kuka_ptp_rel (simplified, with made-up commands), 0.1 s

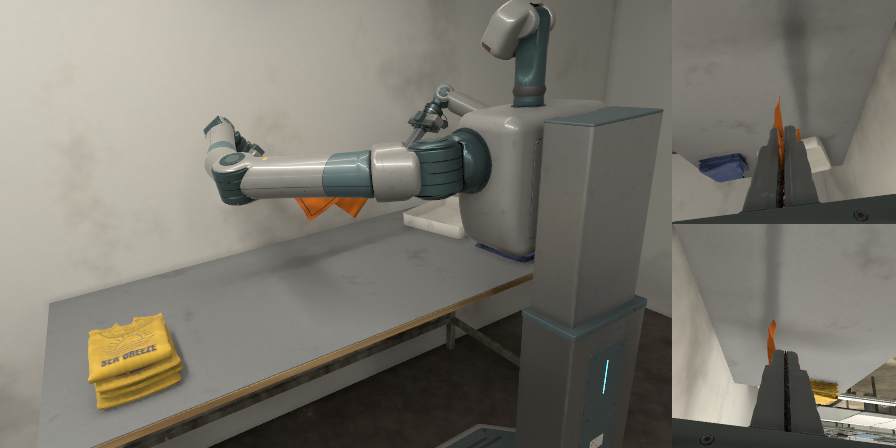R joints 74 36 -50 81 105 -88 -47, 696 -143 312, 0 71 -71, -100 0 0, 2. L joints 85 51 -72 68 120 -89 -70, 695 331 287, 0 -64 -77, 100 0 0, 3. Torso joints 722. Base. Camera -636 835 665, 84 -43 -34, -48 -87 -8

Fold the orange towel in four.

R: PTP_REL {A1 -0.92, A2 0.27, A3 -0.06, A4 0.69, A5 -0.50, A6 0.60, A7 -0.26}
R: GRIP(0.0)
L: PTP_REL {A1 -0.67, A2 0.27, A3 -0.41, A4 0.40, A5 0.05, A6 0.87, A7 -0.47}
L: GRIP(0.0)
